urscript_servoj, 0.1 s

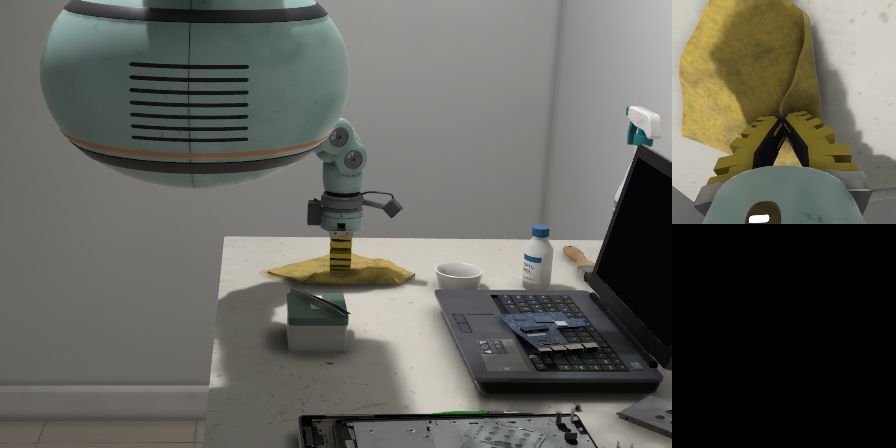R joints 60 4 -29 25 -61 -36 -154, 494 -208 24, 0 0 -100, -100 8 0, 0. Torso joints 587. Camera -1210 -63 580, 96 -8 -27, -7 -100 3
servoj([1.0464, 0.0747, -0.5127, 0.4345, -1.0684, -0.6259, -2.6859])
rq_move(255)
set_torso([0.587])

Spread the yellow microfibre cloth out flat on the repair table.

servoj([1.0206, 0.0770, -0.5160, 0.4433, -1.0988, -0.6312, -2.6976])
